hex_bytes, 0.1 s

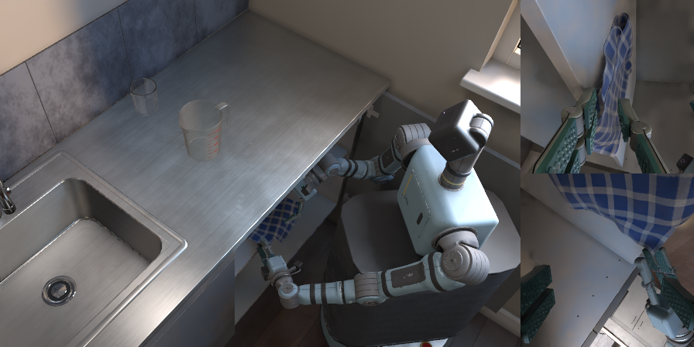R 104 1440 1000, -75 50 -43, 66 59 -47, 110. L 74 1532 909, -31 29 90, -9 -96 28, 23. Camera 2090, 3 78 62, 100 -4 0

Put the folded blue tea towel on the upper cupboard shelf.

8008008008008008001467FC80480F800800800CE8
